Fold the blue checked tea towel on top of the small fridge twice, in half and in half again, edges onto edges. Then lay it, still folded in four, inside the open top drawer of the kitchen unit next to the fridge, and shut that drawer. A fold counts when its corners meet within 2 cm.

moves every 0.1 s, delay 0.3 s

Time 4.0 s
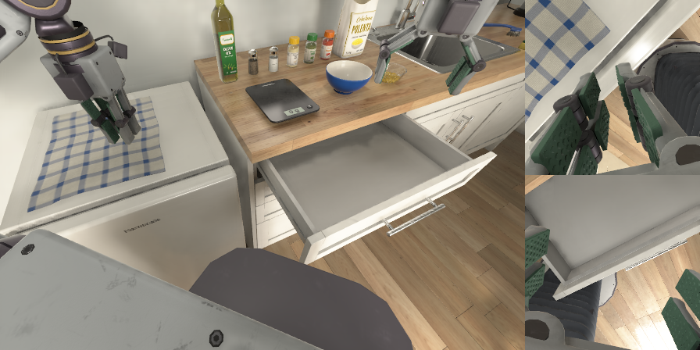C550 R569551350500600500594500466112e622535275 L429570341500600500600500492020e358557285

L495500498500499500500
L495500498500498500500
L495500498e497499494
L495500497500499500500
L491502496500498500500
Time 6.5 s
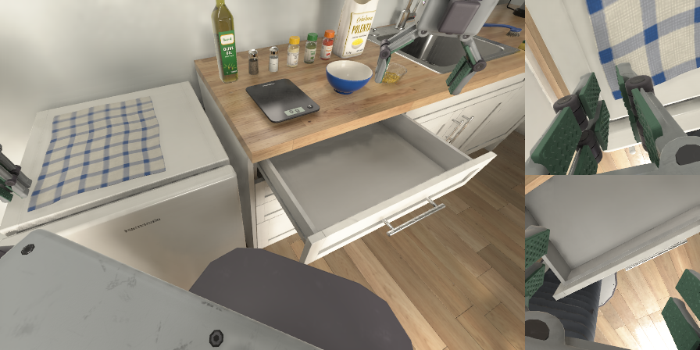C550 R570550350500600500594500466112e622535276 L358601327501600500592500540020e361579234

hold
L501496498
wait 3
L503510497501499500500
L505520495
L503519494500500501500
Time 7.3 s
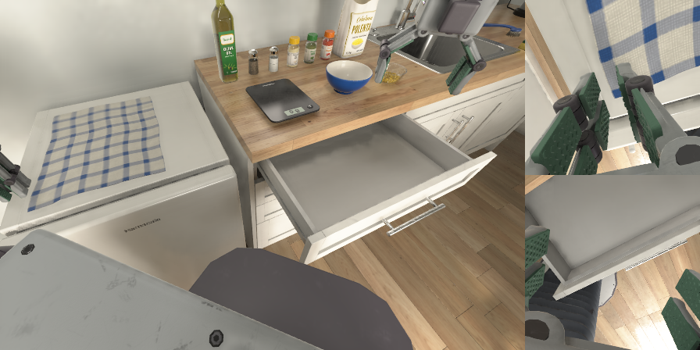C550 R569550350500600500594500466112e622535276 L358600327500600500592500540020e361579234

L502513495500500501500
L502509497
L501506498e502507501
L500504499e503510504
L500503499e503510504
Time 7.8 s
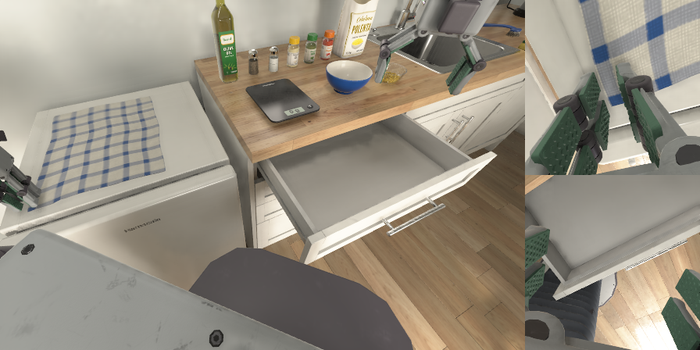C550 R569550350500600500594500466112e622535276 L359608326500600500592500540020e363582230

hold
L500502499
hold
hold
L500502499500500500490
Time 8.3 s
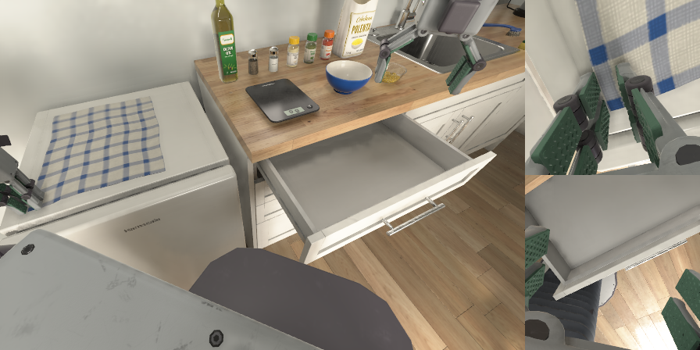C550 R569550351500600500594500466112e621535276 L359610326500600500591500540020e364586230

L500501499500500500490
L500501499500500501491
L500500499500500501497
hold
L500500499500500500505
hold
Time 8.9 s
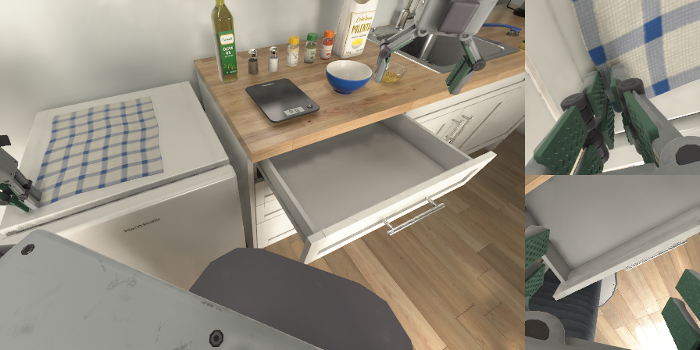C550 R569550351500600500594500466112e621535276 L359611326500600500591500540010e364586230

hold
L501501499
hold
hold
hold
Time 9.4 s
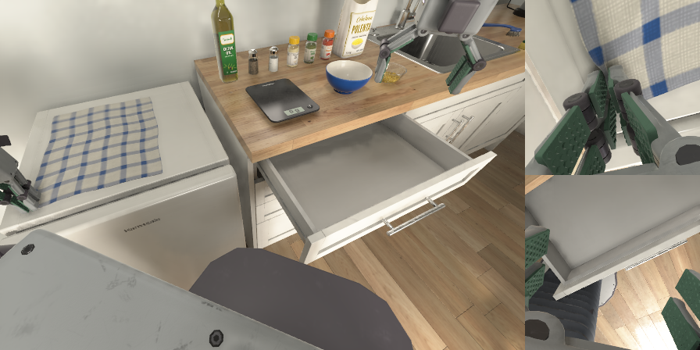C550 R569550351500600500594500466112e622535276 L359611326500600500591500541006e364586230

L501500499
hold
hold
L501501499
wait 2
L500500499
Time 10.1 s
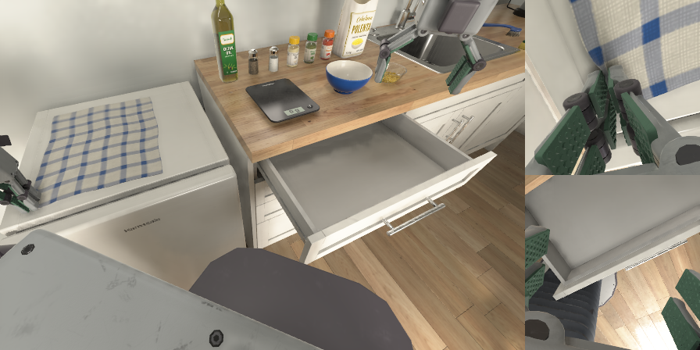C550 R569550351500600500594500466112e622535276 L359611326500600500591500541006e364586230

hold
L501501499
hold
hold
hold
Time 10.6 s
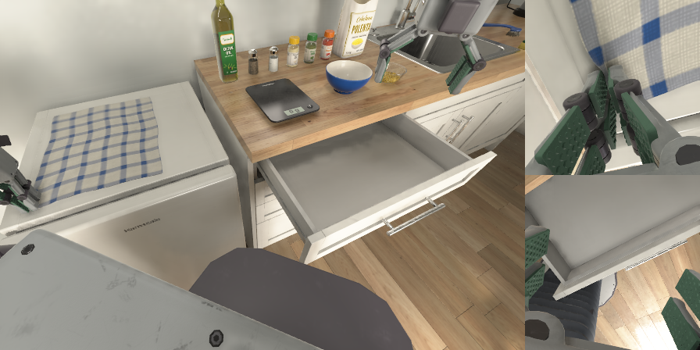C550 R569550351500600500594500466112e622535276 L359611326500600500591500541006e364586230

hold
L500500499
hold
L501501499
hold
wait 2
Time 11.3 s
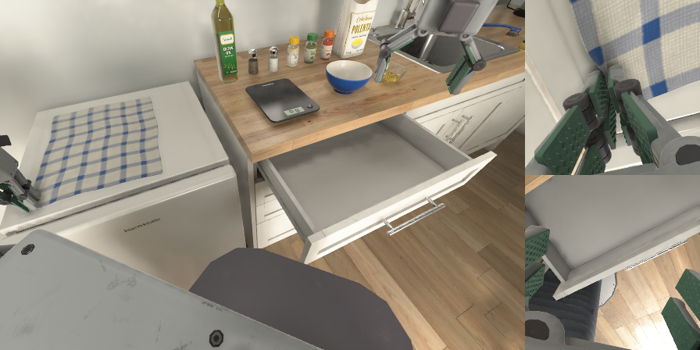C550 R569550351500600500594500466112e622535276 L359611326500600500591500541006e364586230

L500500499
hold
L501501499
hold
hold
hold
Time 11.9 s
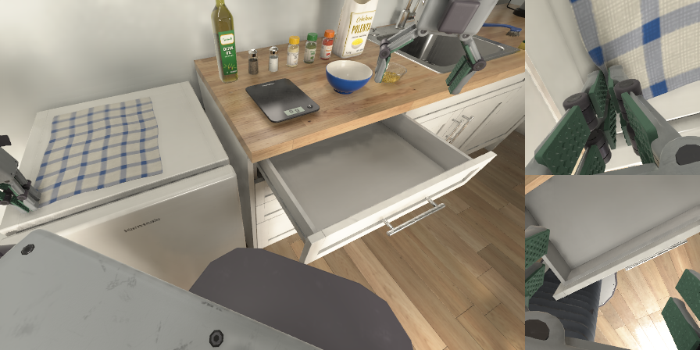C550 R569550351500600500594500466112e622535276 L359611326500600500591500541006e364586230

L500500499
hold
L501501499
hold
hold
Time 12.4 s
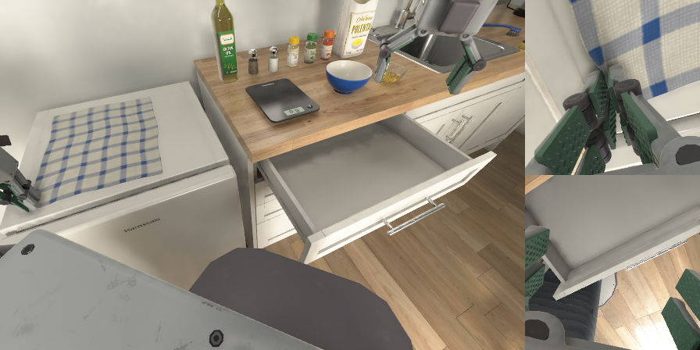C550 R569550351500600500594500466112e622535276 L359611326500600500591500541006e364586230

hold
L500500499
hold
L501501499
hold
hold
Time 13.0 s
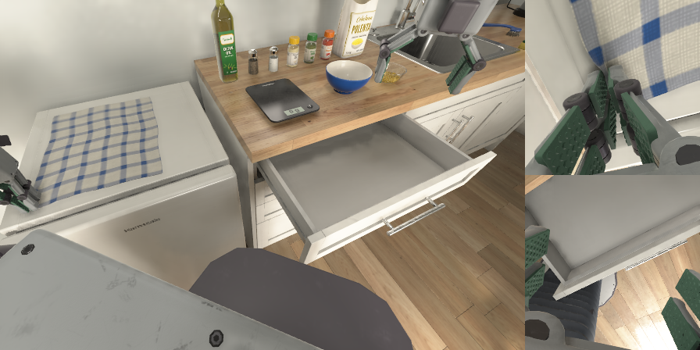C550 R569550351500600500594500466112e622535276 L359611326500600500591500541006e364586230

hold
hold
L501500499
hold
hold
L500499499500500500495
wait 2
L501499498
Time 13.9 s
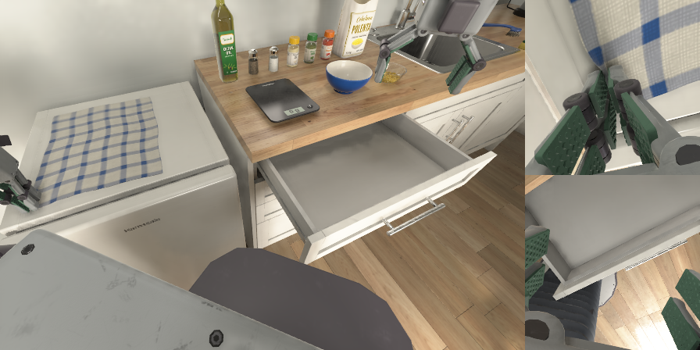C550 R569550351500600500594500466112e622535276 L359611326500600500591500541006e364586230

hold
hold
hold
L504484500503500503500
L508468502505500505500
L514458504506500506500
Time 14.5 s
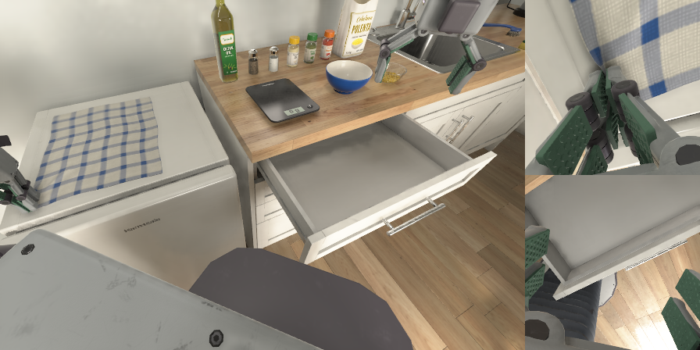C550 R569550350500600500594500466112e622535276 L360611325500600500591500541003e364586230

L520456507507500506500e493494516
L528458511507500506500e489486519
L534462515506500506500e485476523
L538466518505500505500e484472529
L540468519504500503500e486471536
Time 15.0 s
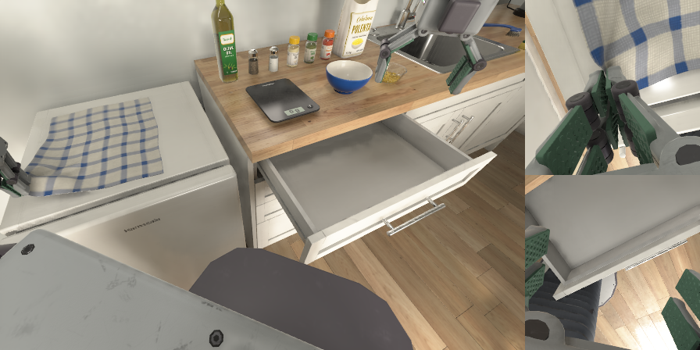C550 R570550350500600500594500466112e622535276 L365595328491599509591504541003e363585234

L539474519503500502500e489473538
L536480518502500501500e492475537
L530487515501500501500e494481531
L523491511e497486525
L512494505
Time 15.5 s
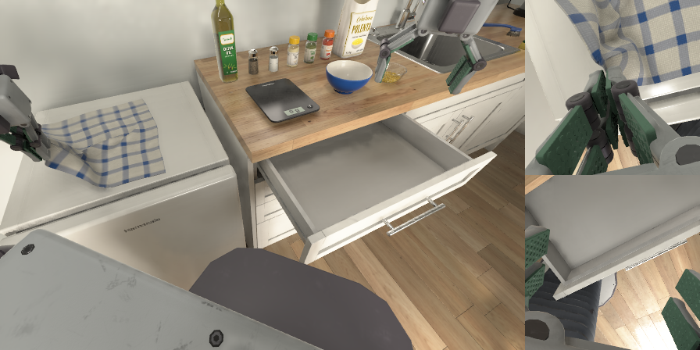C550 R569550350500600500594500466112e622535276 L385577338483597518590509542003e355571250

hold
L500499498
hold
hold
hold
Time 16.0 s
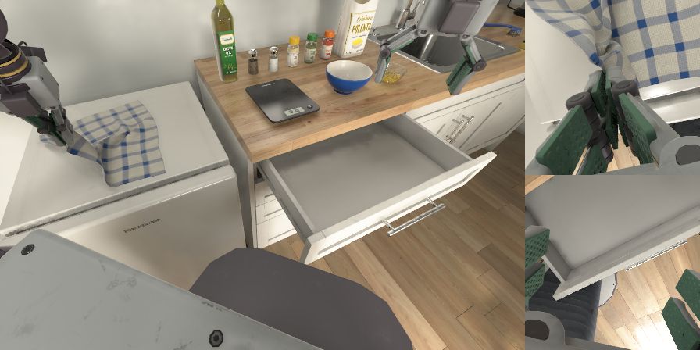C550 R569550350500600500594500466112e622535275 L395573343482597518590509542003e354565260

L501498499
hold
L504500500
L514505503e501500513
L525510506499500500500e502500523
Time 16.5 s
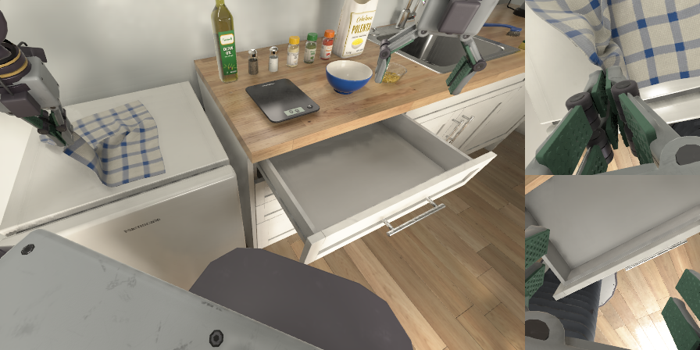C550 R569550350500600500594500466112e622535275 L395574343482597518590509542003e354565260

L531514508498500500500e503499528
L531516509496501500500e503495529
L531519508495501499500e504492529
L529521508495500499500e504490527
L527523508494501499500e504488525
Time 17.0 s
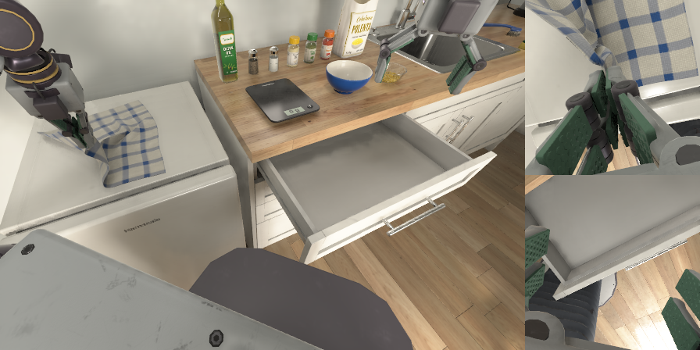C550 R569550350500600500594500466112e622535276 L404578346482597516590510542003e355565268

L525524508493501499500e505486525
L523526507493501499500e507485525
L522528506493501499500e508484524
L518527505495500499500
L514525504496500499500
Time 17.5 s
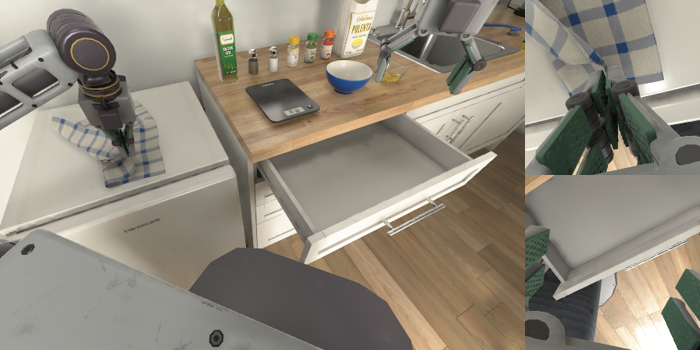C550 R569550350500600500594500466112e622535275 L420591351482598505591514539003e357559283

L510522502497501498500
L507517501497501499500
L503509500
hold
hold
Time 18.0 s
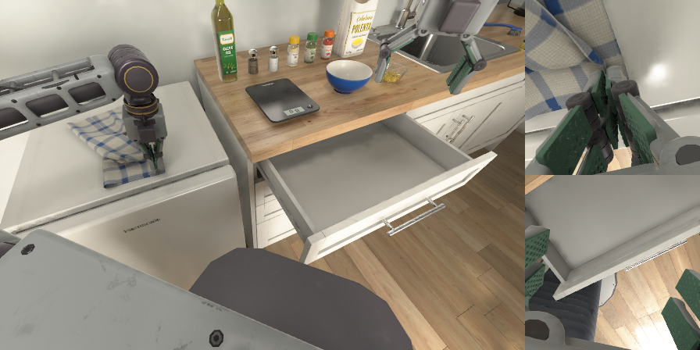C550 R569550350500600500594500466112e622535275 L429606355484599495591517537003e361552293

hold
hold
L503498500500500500524
L506497501
L510497503
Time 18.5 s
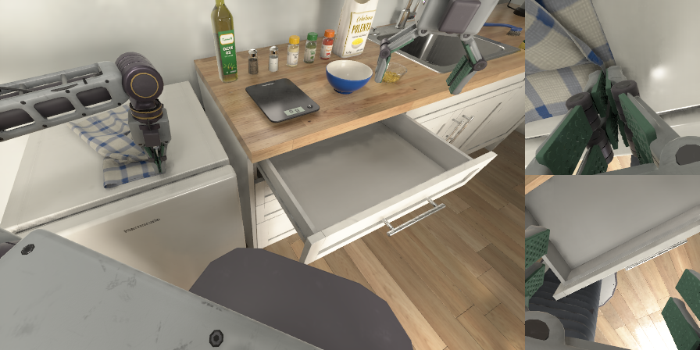C550 R569550350500600500594500466112e622535275 L429609355484598493592517536003e361551294

L513495504
L511484503
L506472503501499500500
L490469510501497499500
L472473518501494498500
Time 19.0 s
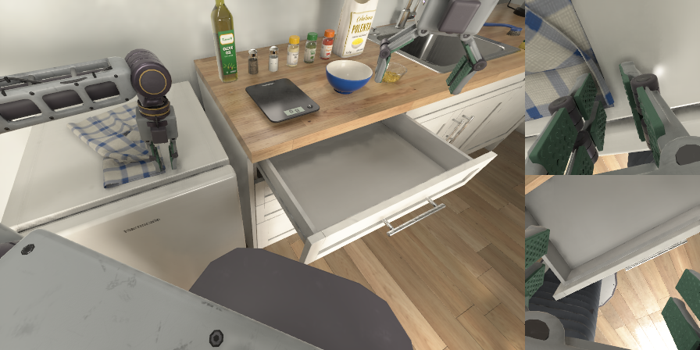C550 R569550350500600500594500466112e622535275 L434608357484598493592518536027e363548298

L460483523502493497500
L456492526502492498500
L454496528502492498500
L454496529502492498500
L454496529502492498500
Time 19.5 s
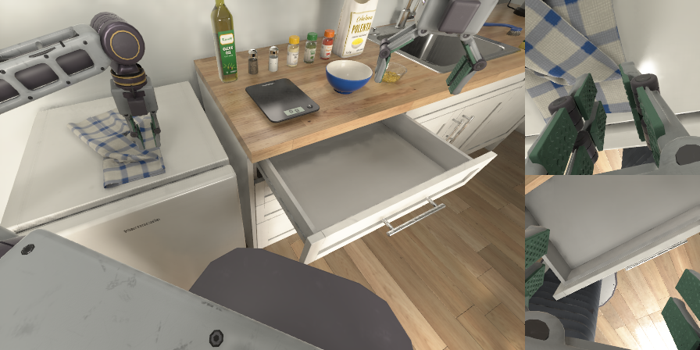C550 R569550350500600500594500466112e622535275 L421595366488599494589513545027e362549295

L453496529502491499500
L452496529503491499500
L454496528503492498500
L454497529503492498500
L454497529503491499500
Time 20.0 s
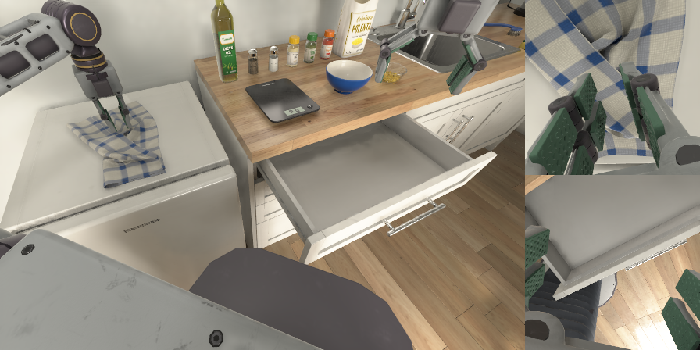C550 R569550350500600500594500466112e622535275 L396594383494600495580508559027e361551293

L454498528503491499500
L456500527503492499500
L459505526502494499500
L463510524502496500500
L471512517
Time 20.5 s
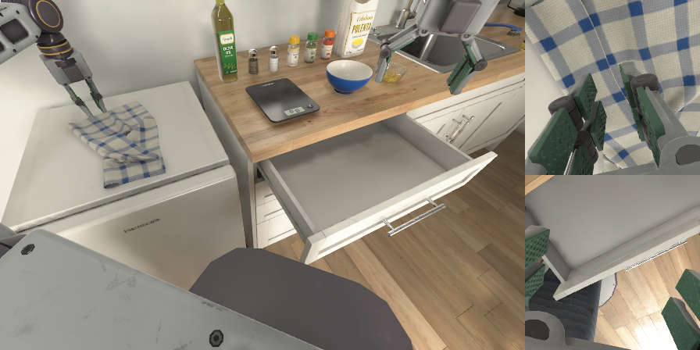C550 R569550350500600500594500466112e622535275 L370593399499600498570502571027e363545298

L479511511
L489507505
hold
hold
hold
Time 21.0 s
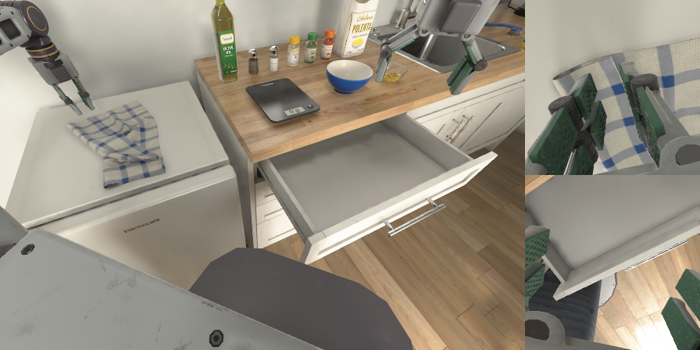C550 R569550350500600500594500466112e622535275 L354600409501600500567500575027e371538308

hold
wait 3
L500498497
hold
hold
hold
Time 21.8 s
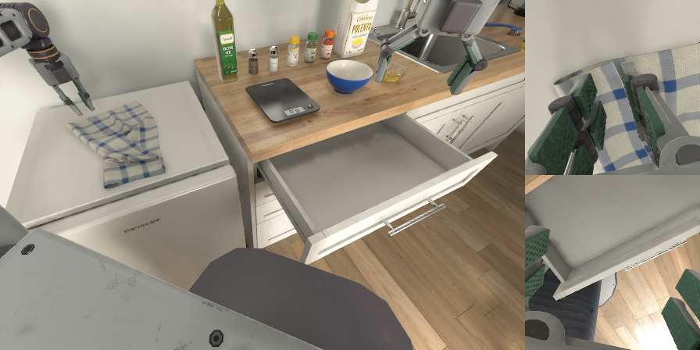C550 R569550350500600500594500466112e622535275 L354600409500600500567500575027e372539309

L501498498500512500494e505494506
L501498498500526500500
L501496498500534500500
L501497498500537500500
L501498498500539500500
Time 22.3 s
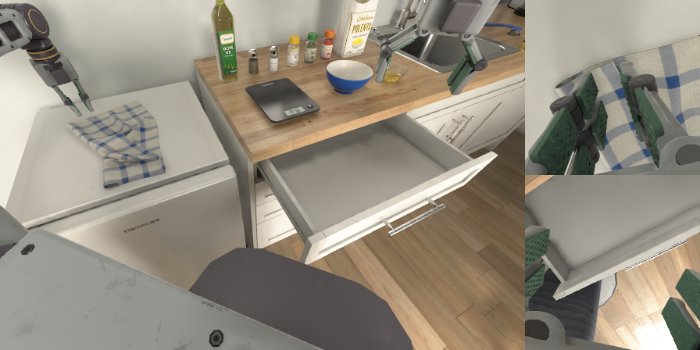C550 R569550350500600500594500466112e622535275 L354600409500600500576500565021e372538309

L501498498500541500500
L501498498501540500500
L501498498501540500500
L500498498500540500500
L500497498500537501500
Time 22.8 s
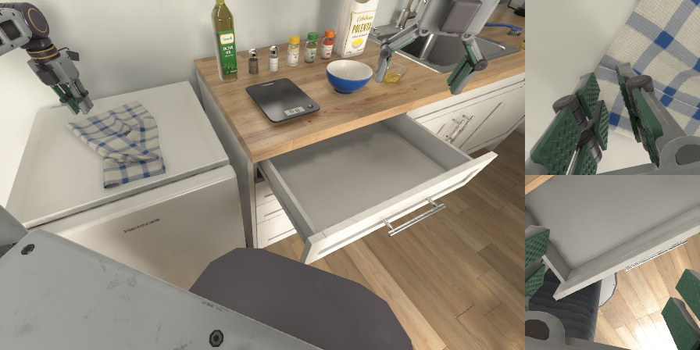C550 R569550350500600500594500466112e622535275 L354600409500600500600500497021e372537309

L501497498500533501500
L498502498500523500500
L494510498500510500500
L491514497
L492513497500500500500
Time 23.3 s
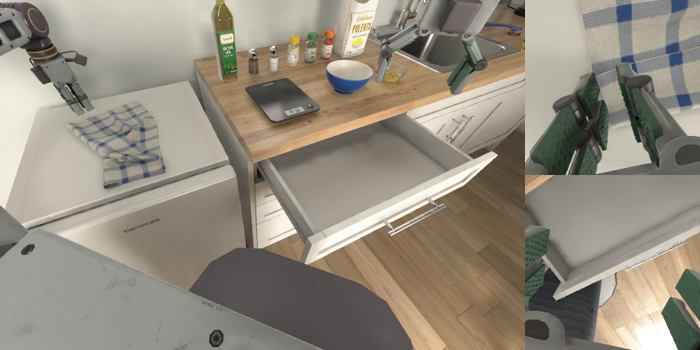C550 R569550350500600500594500466112e622535275 L354600409500600500575500434021e372538309

L495508498
L498502498
hold
hold
hold
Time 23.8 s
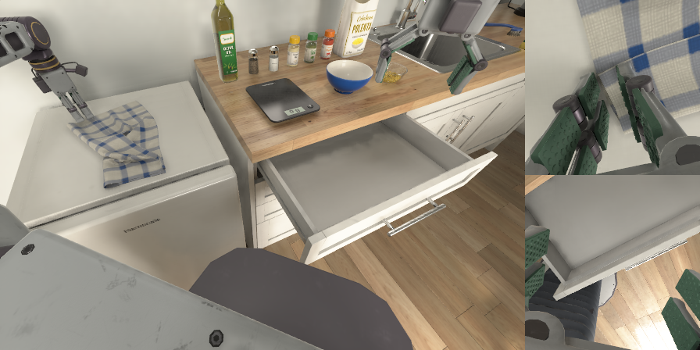C550 R569550350500600500594500466112e622535275 L350607409500600500572500431021e373539310

hold
L501500498500500500504e505497506
L500503498e506496507
L500503498e505497505
L501502498e505497504
L501502498
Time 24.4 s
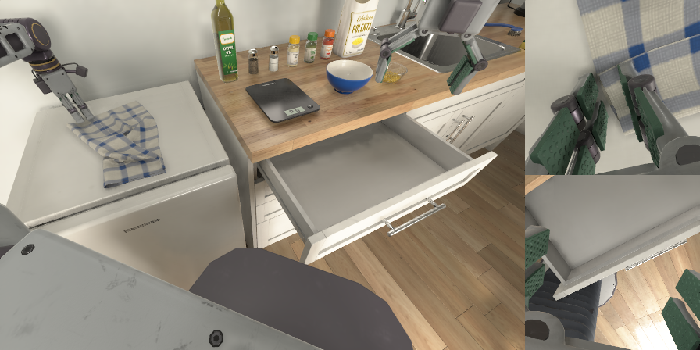C550 R569550350500600500594500466112e622535275 L349608409500600500572500431025e373539311

L501501498
L501500498
hold
hold
hold
